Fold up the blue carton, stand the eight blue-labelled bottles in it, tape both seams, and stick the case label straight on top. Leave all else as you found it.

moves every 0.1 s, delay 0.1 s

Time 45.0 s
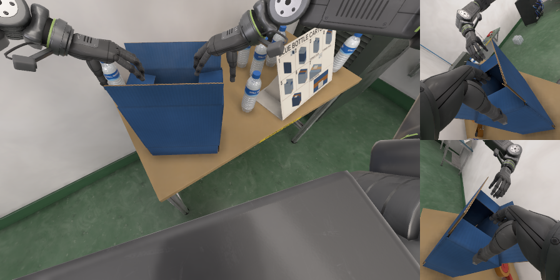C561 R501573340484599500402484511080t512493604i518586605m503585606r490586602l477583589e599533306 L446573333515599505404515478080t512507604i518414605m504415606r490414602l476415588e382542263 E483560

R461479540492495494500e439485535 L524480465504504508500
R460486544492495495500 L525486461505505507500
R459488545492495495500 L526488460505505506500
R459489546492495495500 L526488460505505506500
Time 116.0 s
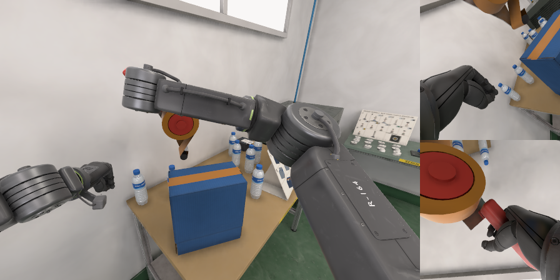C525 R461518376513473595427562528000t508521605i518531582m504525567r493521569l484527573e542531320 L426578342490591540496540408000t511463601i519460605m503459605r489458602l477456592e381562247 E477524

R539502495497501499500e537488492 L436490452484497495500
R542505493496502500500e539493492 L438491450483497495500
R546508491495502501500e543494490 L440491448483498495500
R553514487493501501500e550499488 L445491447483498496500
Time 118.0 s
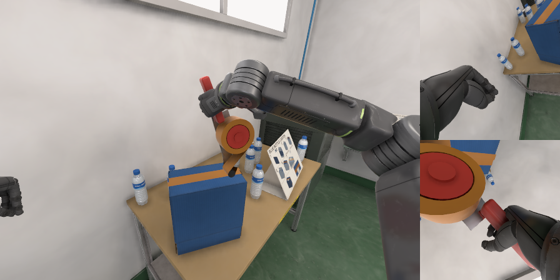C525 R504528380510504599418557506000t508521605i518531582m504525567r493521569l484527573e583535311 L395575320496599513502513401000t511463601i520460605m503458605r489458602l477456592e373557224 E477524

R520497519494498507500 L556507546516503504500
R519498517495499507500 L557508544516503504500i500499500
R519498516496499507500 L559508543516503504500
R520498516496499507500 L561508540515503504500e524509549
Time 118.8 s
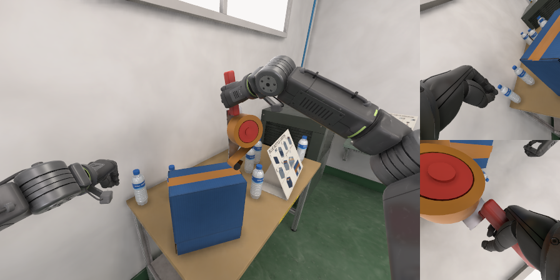C525 R518528393505517598409542497000t508521605i518531581m504525567r493521569l484527573e588541310 L432580350489589544493543410000t511463602i519460605m503458605r489458602l477456592e385561254 E477524

R526499514498502508500e508505495 L569508524516503504500
R529502514499503508500 L570509521516503504500
R532507515500504508500 L570508519515503504500e549519538
R538517516500505509500 L569509517515503504500e549518533
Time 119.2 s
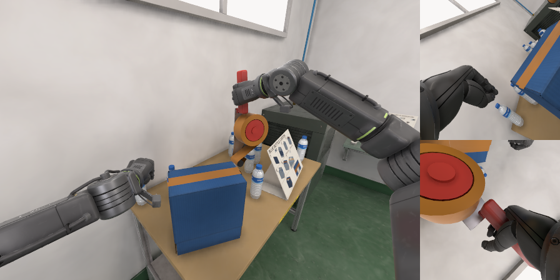C525 R527529399505519598405532498000t508521605i518531581m504525567r493521569l484527573e591543308 L454583360486580558488557419000t511463602i519460605m503458605r489458602l477456592e398567268 E477524

R543527516501505510500 L567508514515503503500e550517529
R547538516502506510500 L559507510513503503500e546517523
R547545514503507510500 L550505506512502503500e541514518
R546550512502508509500 L540505502510502502500e533511513
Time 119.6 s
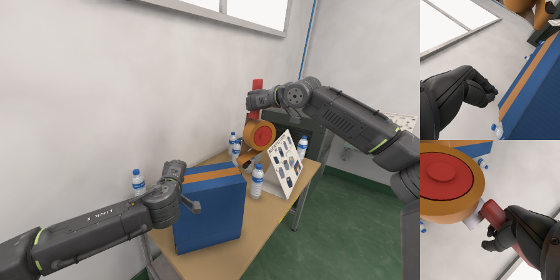C525 R540537405508518598402521504000t508521605i518531581m504525567r493521569l484527573e597549305 L476585366485569570483568429000t511463602i519460605m503458605r489458602l477456592e413573278 E477524

R543550511502507508500 L533504500508501502500
R537544509502506506500 L527503499507501501500
R530535507502505505500 L521502498505501501500
R518522503 L513500498
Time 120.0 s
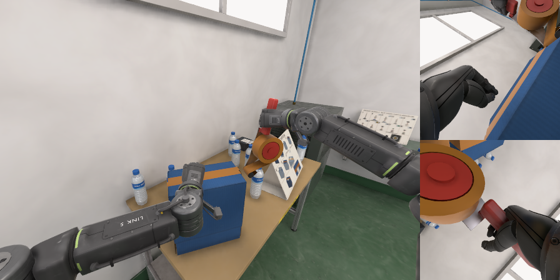C525 R555553410514516598401511512000t508521605i518531581m504525567r493521569l484527573e603557299 L488587367484562577480574436000t511463602i519460605m503458605r489458602l477456592e423576281 E477524

R508510500500502502500
L501499498
Lt499501500
R499498497
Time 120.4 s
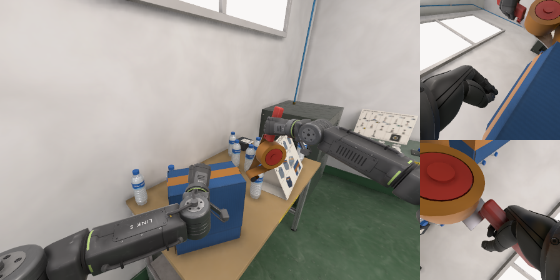C525 R560559411516516597402508515000t508521605i518531581m504525567r493521569l484527573e605559298 L492587367485560579479576438000t511463602i519460605m503458605r489458602l477456592e425577282 E477524

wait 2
Lt500501500
R497497497 L498499498
R496497497
hold
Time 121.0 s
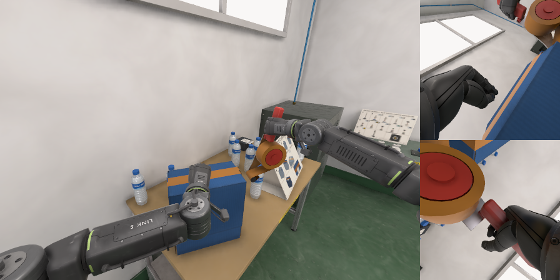C525 R560559411517516597402508516000t508521605i518531581m504525567r493521569l484527573e605559298 L492587367485560579479576438000t510463601i519460605m503458605r489458602l477456592e425577282 E477524

hold
hold
R493500496499500501500 L500508498
R487503496499499502500 L501517498
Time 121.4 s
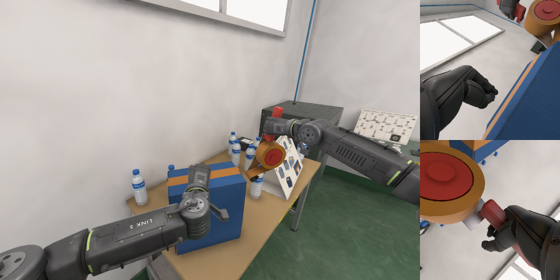C525 R560559411517516597402508516000t508521605i518531581m504525567r493521569l484527573e605559298 L491587367485560579479576438000t510463601i519460605m503458605r489458602l477456592e425577282 E477524

R482506495499499502500 L501525499
R480506495499499502500 L501526499501499500500
R480504494 L501522499
R479502494499500502500 L501515498
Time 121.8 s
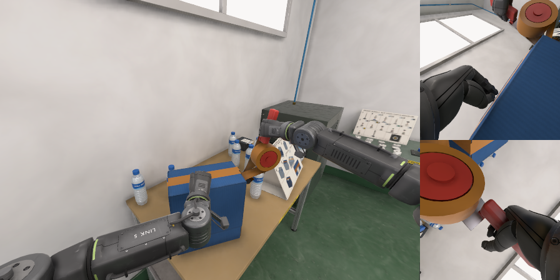C525 R555561410515517597401506515000t508521605i518531581m504525567r493521569l484527573e604559298 L492595367484560579480576438000t510463601i519460605m503458605r489458602l477456592e427581281 E477524

R479500493 L501509498i500499500m500502499r500504500l500502500
R479499493 Lt501499501i499503499m501504499l500504500
R479498494 L500507500m501505498
R480498495
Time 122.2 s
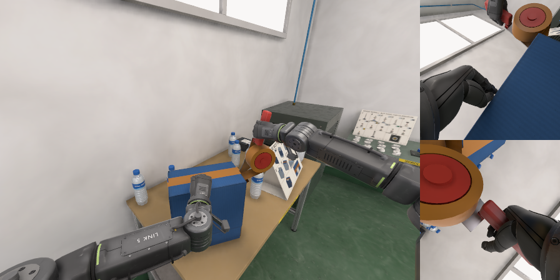C524 R548562409515517597401505515000t507519605i518530581m504525567r493521569l483527573e603559301 L492597368484559579480577439000t509460600i519458606m503455607r489461602l477459592e428584282 E477524

R484498496t501507500 Lt502500501i498505498
Ri501498497 Lt503500501
R495498498499500503500i501499497
Rt503509499i501499497
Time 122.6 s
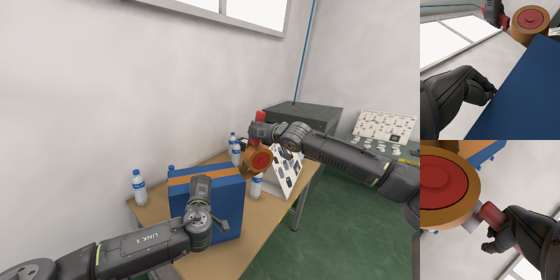C524 R544562408515516598401508514000t506517605i518529579m504524568r493521569l483528573e602559302 L492597368484559579480577439000t509458601i518456606m503454607r489462602l477460592e427584282 E477524

Rr500499497 Li499507498
Lt504500501
R496494498
R494487498498501503500
R493480497499501501500
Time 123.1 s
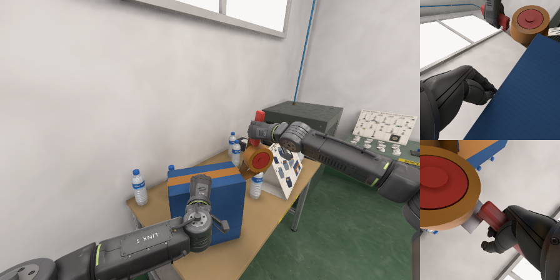C524 R544561408515515598401508514000t508519604i519529578m504524568r493521569l483528573e602559302 L492597368484559579480577439000t509458601i518456606m503454607r489462602l477460592e427584282 E477524

R492477497499500500500
R492475497499500500500
R492475497499500501500
R491475497500501500500
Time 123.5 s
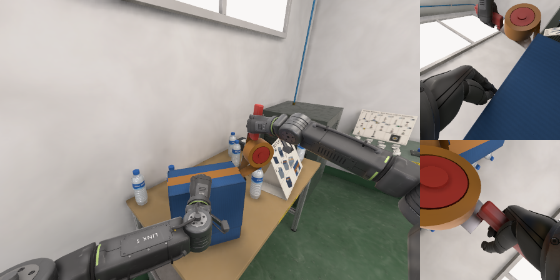C524 R542554408515514598402512514000t508519604i519529578m504524568r493521569l483528573e601557303 L492597368484559579480577439000t510458601i518456606m503454607r489462602l477460592e427584282 E477524

R491476497500501499500
R489478496500501498500e493490506
R486481496501500496500e494489504
R484483495501500495500
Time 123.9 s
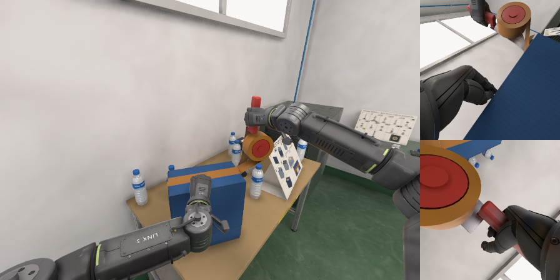C525 R540548407516512598403517514000t508519604i519529578m504524568r493521569l483528573e599555305 L492597368484559579480577439000t510458601i518456606m503454607r489462602l477460592e427584282 E477524

R483484494501501493500
R482487494501501493500
R483491495502501493500
R483494495502500493500i501498497
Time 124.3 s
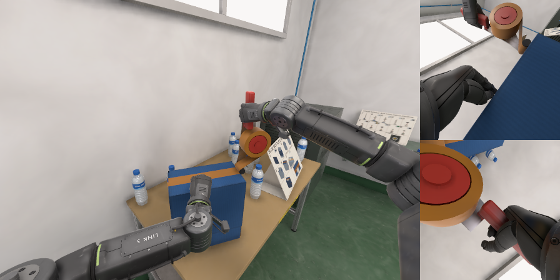C524 R535543406517508598405526515000t509521604i519530578m504525568r493521569l483527573e596552307 L492597368484559579480577439000t510457601i519456606m503454607r489462602l477460592e428584282 E477524

R483497495502500493500t500503500
R483498495502500493500t499502500
R482499495502500493500
R483499495502500492500
